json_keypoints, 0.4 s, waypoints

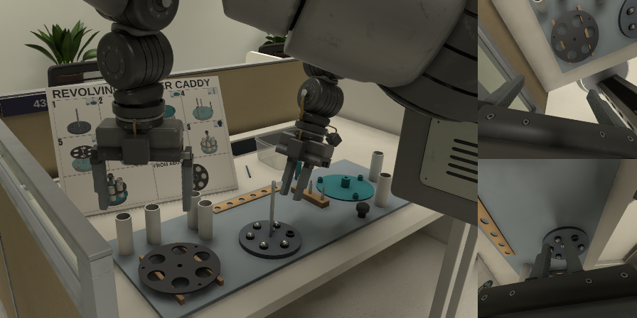R 458 -97 837, -1 36 -93, -100 -6 -2, 24. L 451 270 955, 0 0 -100, -71 -71 0, 110. Base. Camera -41 581 1268, 64 -66 -39, -71 -70 3
{"right": {"points": [459.1, -140.3, 948.7, 480.1, -95.7, 837.1, 436.6, -98.3, 836.4]}, "left": {"points": [450.9, 270.1, 1074.8, 404.7, 223.9, 955.0, 496.6, 315.9, 954.7]}, "base": [0.0, 0.0, 0.000]}

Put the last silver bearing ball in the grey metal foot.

{"right": {"points": [470.0, -83.8, 927.9, 477.8, -37.7, 814.9, 433.8, -53.3, 815.2]}, "left": {"points": [451.0, 270.6, 1074.6, 404.8, 224.3, 954.9, 496.6, 316.3, 954.4]}}
